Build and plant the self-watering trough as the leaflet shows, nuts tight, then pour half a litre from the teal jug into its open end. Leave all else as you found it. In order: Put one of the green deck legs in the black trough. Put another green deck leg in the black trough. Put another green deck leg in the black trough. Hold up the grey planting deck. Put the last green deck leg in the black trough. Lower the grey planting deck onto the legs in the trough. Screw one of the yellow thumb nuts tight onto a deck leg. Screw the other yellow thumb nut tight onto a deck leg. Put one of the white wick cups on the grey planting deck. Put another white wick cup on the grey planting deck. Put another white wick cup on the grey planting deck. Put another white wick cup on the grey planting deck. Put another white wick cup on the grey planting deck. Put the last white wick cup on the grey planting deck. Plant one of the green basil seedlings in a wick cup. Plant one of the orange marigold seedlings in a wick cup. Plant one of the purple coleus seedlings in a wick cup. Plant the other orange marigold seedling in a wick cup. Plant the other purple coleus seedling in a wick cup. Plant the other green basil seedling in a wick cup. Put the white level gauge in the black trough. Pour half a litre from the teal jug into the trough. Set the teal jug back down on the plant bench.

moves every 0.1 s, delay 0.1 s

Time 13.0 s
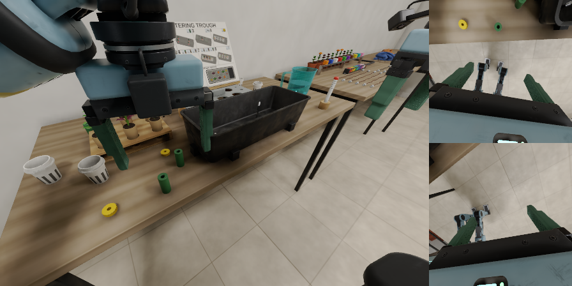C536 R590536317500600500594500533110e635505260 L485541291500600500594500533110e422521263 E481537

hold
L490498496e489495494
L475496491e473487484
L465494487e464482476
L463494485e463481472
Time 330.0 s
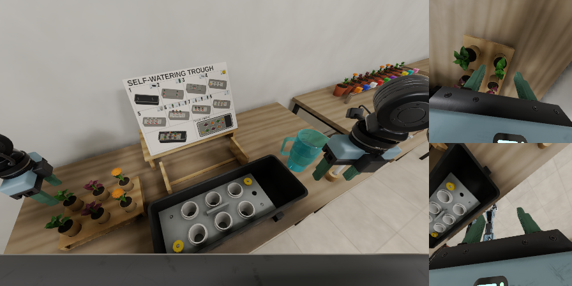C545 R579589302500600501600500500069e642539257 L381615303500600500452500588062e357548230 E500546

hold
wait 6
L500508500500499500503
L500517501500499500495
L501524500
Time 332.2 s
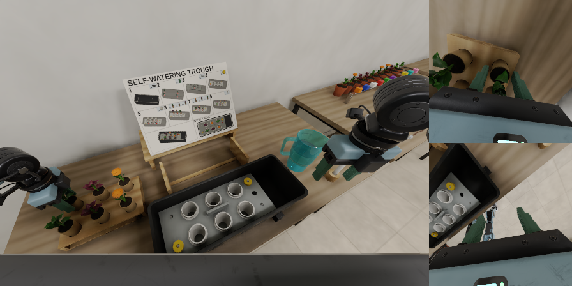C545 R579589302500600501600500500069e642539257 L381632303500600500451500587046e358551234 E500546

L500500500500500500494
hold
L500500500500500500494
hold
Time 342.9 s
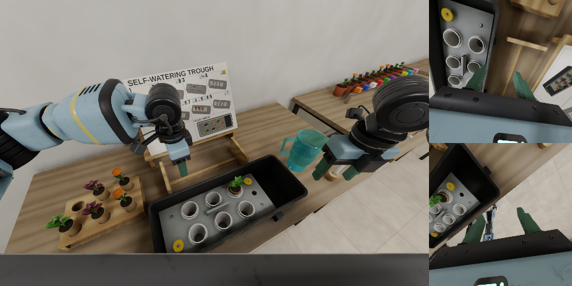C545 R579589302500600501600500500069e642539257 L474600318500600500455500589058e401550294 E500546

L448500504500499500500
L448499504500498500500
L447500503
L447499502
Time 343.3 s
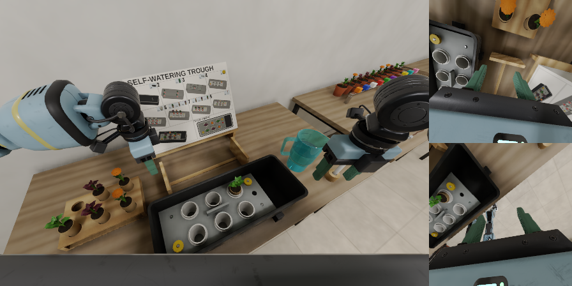C545 R579589302500600501600500500069e642539257 L452600319500600500453500588058e384549282 E500546

L448499503500499501504
L452501504e479496473
L458506505500499500500
L468514504500499500497
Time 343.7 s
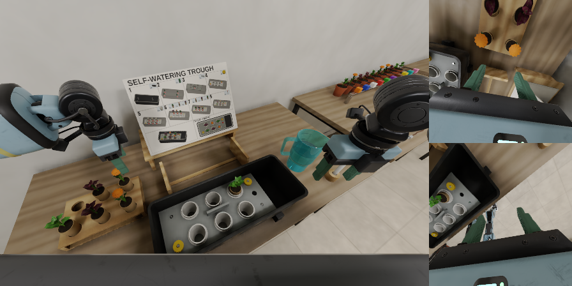C545 R579589302500600501600500500069e642539257 L432599320500600500452500588062e372548269 E500546

L478523502
L488526500
L496525500
L500520500
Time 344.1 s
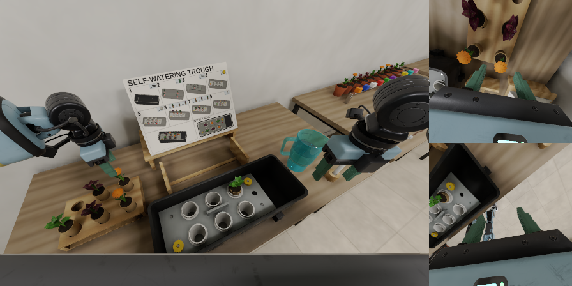C545 R579589302500600501600500500069e642539257 L420607322500600500452500587059e369551263 E500546

L500514501
L500508500
hold
hold
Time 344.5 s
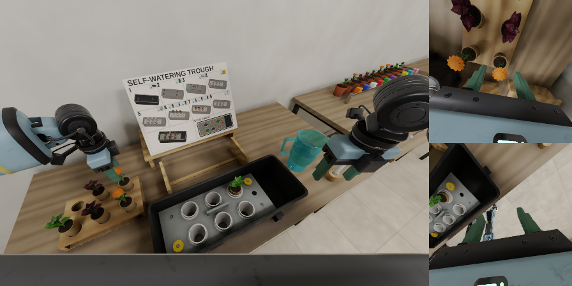C545 R579589302500600501600500500069e642539257 L419615322500600500452500587059e369553263 E500546

hold
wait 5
L500510500
L501520500500500500497
L501526500500500500507
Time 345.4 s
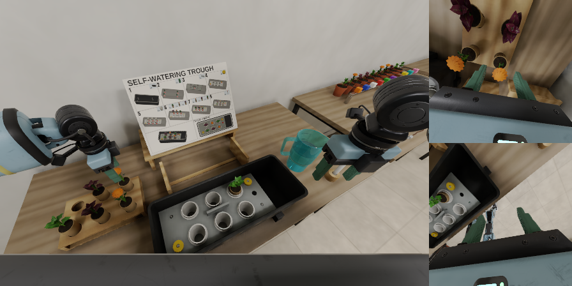C545 R579589302500600501600500500069e641539257 L419615322500600500452500587059e369554263 E500546

L500527501
L500526500
L500521500
L500516500
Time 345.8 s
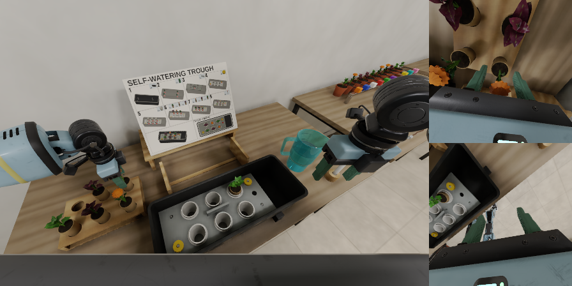C545 R579589302500600501600500500069e642539257 L419627322500600500452500587056e370558264 E500546

L500512500500500500503e502501502
L501507500
L501504500500500500494
hold
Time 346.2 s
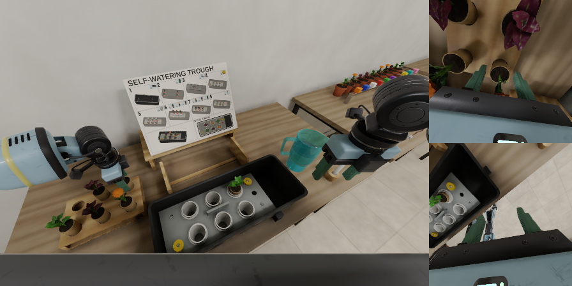C545 R579589302500600501600500500069e641539257 L419632322500600501451499587059e371559265 E500546

L499504499
hold
hold
hold
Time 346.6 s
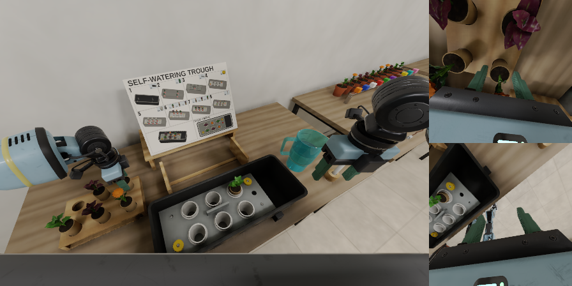C545 R579589302500600501600500500069e641539257 L419632322500600501451499587053e370559265 E500546

L500504500499500500494
hold
L500504499499500500494
hold
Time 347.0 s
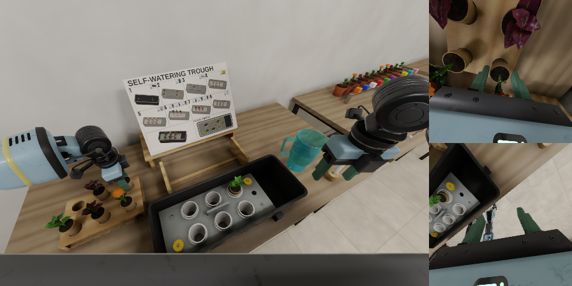C545 R579589302500600501600500500069e641539257 L419632322500600500451500587043e371559265 E500546

L499504500500500500494
hold
hold
hold
L499504500500500501494
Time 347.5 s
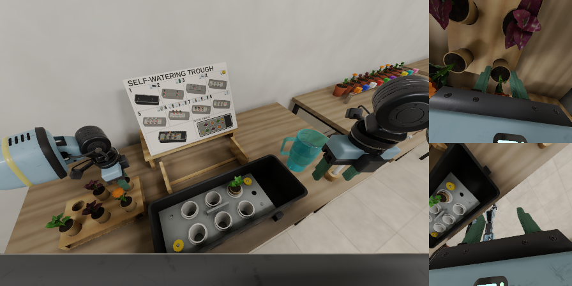C545 R579589302500600501600500500069e641539257 L419632322501600500452501587040e370559265 E500546

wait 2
L499497500
L499490500
L500481500
L501474499
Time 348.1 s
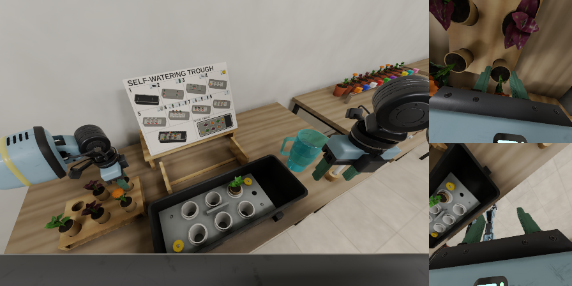C545 R579589302500600501600500500069e642539257 L419630322500600500452500587040e370558265 E500546

L500467499
L500461499
L500456500
L500453500
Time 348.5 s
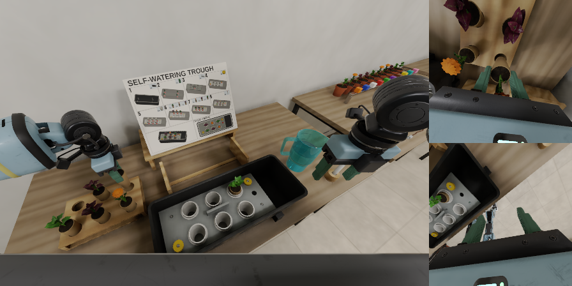C545 R579589302500600501600500500069e641539257 L419616322500600500451500587040e369554264 E500546

L503451500
L509452499e503482506
L524464495
L539479492500501500500
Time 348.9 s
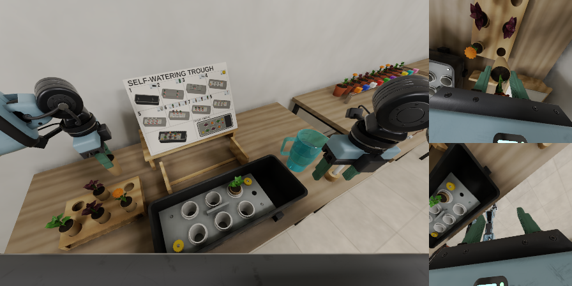C545 R579589302500600501600500500069e642539257 L420598322500600500451500587040e369547265 E500546

L547492491
L550498491500501500500
L551502492e525497529
L551502493500502500500
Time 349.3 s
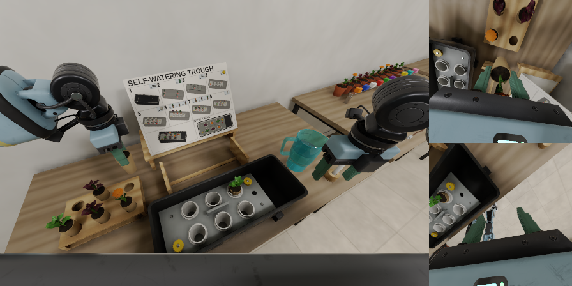C545 R579589302500600500600500500069e641539257 L440590318500600500453500588040e377545275 E500546

L550502493
L549503492500501499500
L548503491500501499500
L548502490
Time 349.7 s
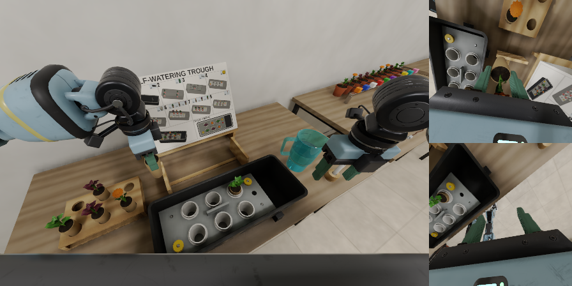C545 R579589302500600501600500500069e641539257 L461591315499600500454499589040e390545287 E500546

L548502489500501500500e538497523
L548502490500502500500
L548502490
L546503490500501499500
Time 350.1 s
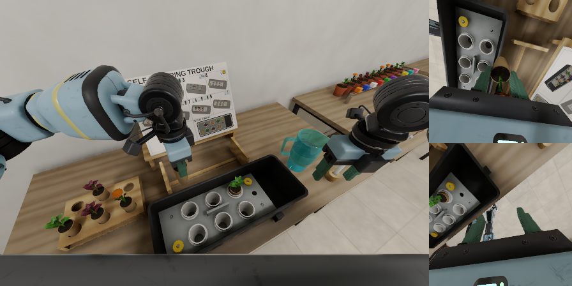C545 R579589301500600500600500500069e642539257 L482592310499600500456500590040e406544297 E500546

L540510490
L532517492500501500500
L519523495
L508527498
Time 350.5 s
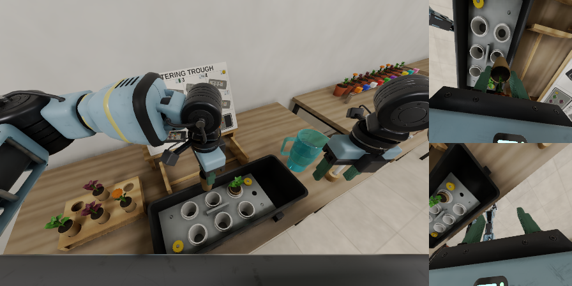C545 R579589302500600501600500500069e641539257 L499596306499600500457500590040e422546302 E500546

L503526500500500499500
L501523500
L501518500
L501514500
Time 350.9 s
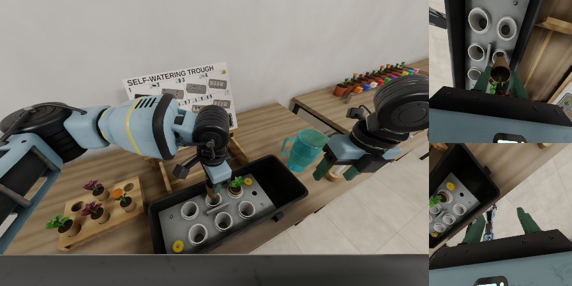C545 R579589302500600501600500500069e642539257 L502607306500600500457500591040e425552302 E500546

L500508500
hold
hold
hold
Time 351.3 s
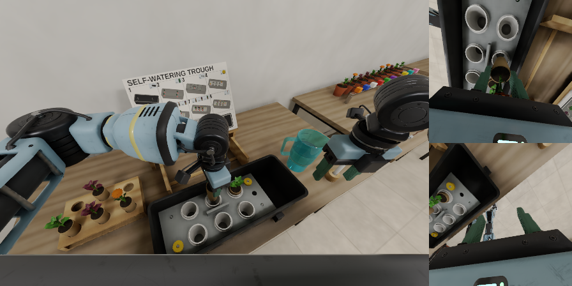C545 R579589302500600501600500500069e642539257 L502611305500600500457500591040e425554302 E500546

hold
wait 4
L501509499
L501520499
L500527500
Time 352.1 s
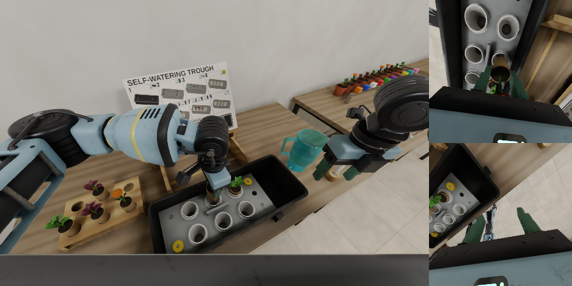C545 R579589302500600501600500500069e642539257 L502613305500600500457500591040e425555302 E500546

L500528500
L500525500
L500521500
L500516500
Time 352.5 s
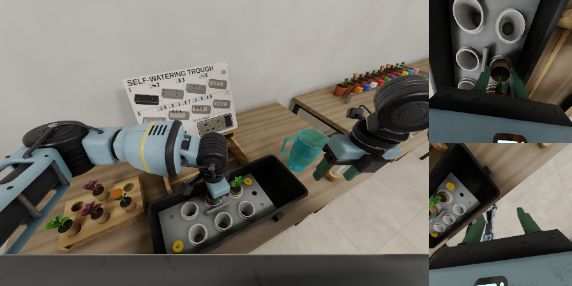C545 R579589302500600501600500500069e642539257 L502624305500600500457500590040e425561301 E500546

L501512500
hold
L500501500
hold
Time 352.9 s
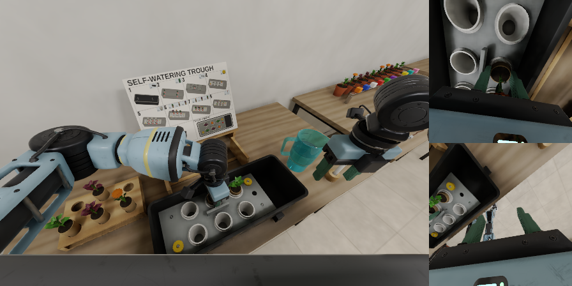C545 R579589302500600501600500500069e642539257 L502628305500600500458500591040e426564301 E500546

hold
L500500500500500500514
L500500501500500500506
hold
hold
